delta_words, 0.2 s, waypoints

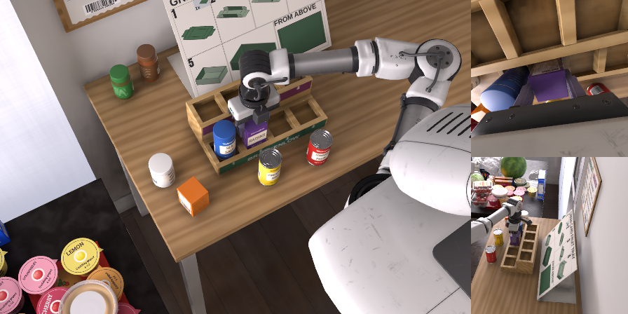R 43 1166 720, 0 100 0, 88 0 47, 54. Base. Camera 2067, 0 88 48, 100 0 0

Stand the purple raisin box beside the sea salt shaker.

R up 1 ccw 1 open 7 B500500500
